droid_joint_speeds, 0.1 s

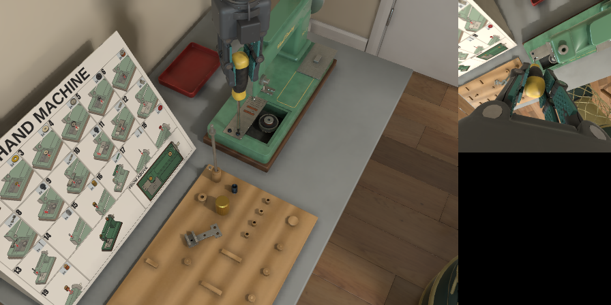R joints 119 11 59 67 127 81 101, 890 34 246, 0 1 -100, -82 -57 -1, 28. Torso joints 530. Base. Camera 727 605 840, 17 -54 -82, -96 -29 -1

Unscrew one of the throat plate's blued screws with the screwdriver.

[-0.01, 0.02, 0.01, 0.04, -0.02, -0.01, -0.08, 1.00, 0.000, 0.000, 0.000, 0.00]
